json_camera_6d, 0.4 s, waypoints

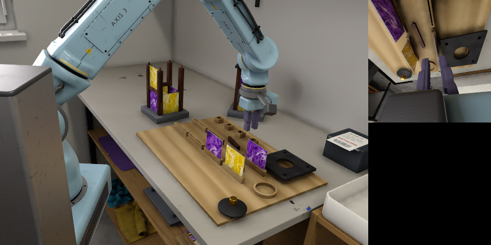R 178 9 877, -3 91 42, 87 -18 45, 16. Base. Camera 504, 3 -91 -42
{"arm": {"position": [0.178, 0.009, 0.877], "rotation": [-0.485, -0.379, 0.788, 0.874, -0.178, 0.452], "gripper": 0.016}, "base": [0.000, 0.000, 0.000]}

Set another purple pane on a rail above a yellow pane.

{"arm": {"position": [0.203, 0.046, 0.859], "rotation": [-0.479, -0.380, 0.792, 0.877, -0.176, 0.446], "gripper": 0.016}, "base": [0.000, 0.000, 0.000]}
